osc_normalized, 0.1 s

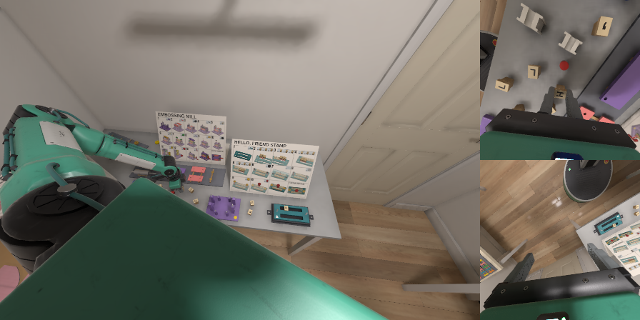R 407 -410 494, 0 0 -100, 0 100 0, 110. L 337 524 36, 0 0 -100, 75 66 0, 23. Base. Head 29 52. Camera 120 37 822, 54 30 -79, 48 -88 0

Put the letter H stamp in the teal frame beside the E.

[0.000, 0.000, 0.000, 0.000, 0.000, 0.000, -1.00, 0.005, -0.007, 0.098, 0.000, 0.000, 0.000, 1.00, 0.000, 0.000, 0.000, 0.000, 0.000]
